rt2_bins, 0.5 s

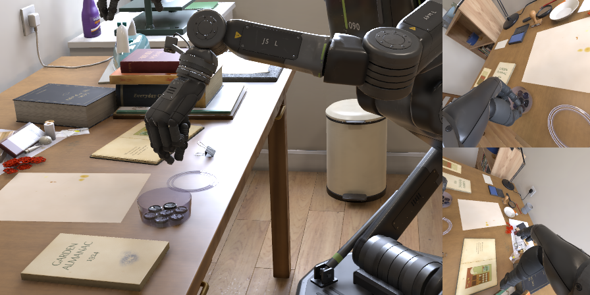R 547 -236 1038, 0 0 -100, 100 0 0, 96, tips 15 -12 123, 21 106 124, 4 106 125, -13 107 122, -28 104 102. L 666 113 842, -8 3 -100, -99 -9 8, 0, tips 15 -38 123, 17 -54 124, 6 -43 74, -10 -40 65, -21 -39 59. Camera 1223 1179 1306, -49 -80 -35, -84 54 -6

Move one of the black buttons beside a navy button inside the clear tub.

0 128 128 128 128 128 128 0 128 128 128 128 128 128 128 128 128 128 128 128 128 128 128 156 150 119 123 114 158 243 127 131 130 127 124 129 128 128 128 128 128 128 128 128 129
